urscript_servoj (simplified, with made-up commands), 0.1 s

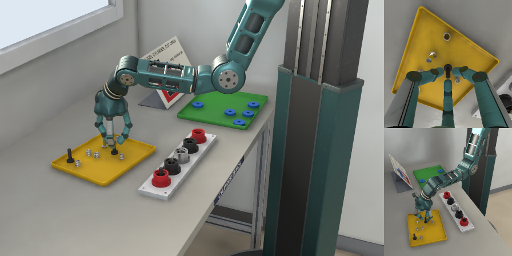R joints 39 14 84 -21 -64 -147, 405 -305 867, 0 0 -100, -37 93 0, 21, tips 0 -19 152, 16 10 153, -16 9 152. Torso joints 781. Base. Camera 1043 892 1576, -55 -71 -45, -79 61 1
servoj([0.6749, 0.2524, 1.4670, -0.3598, -1.1163, -2.5692])
rq_move(218)
set_thumb([0.000, -0.019, 0.152])
set_index([0.016, 0.010, 0.153])
set_middle([-0.016, 0.009, 0.152])
set_torso([0.781])
set_base([0.000, 0.000, 0.0000])

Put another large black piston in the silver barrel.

servoj([0.6758, 0.2530, 1.4653, -0.3600, -1.1144, -2.5696])
rq_move(222)
set_thumb([0.000, -0.017, 0.152])
set_index([0.013, 0.008, 0.152])
set_middle([-0.015, 0.009, 0.152])
set_base([0.000, 0.000, 0.0003])
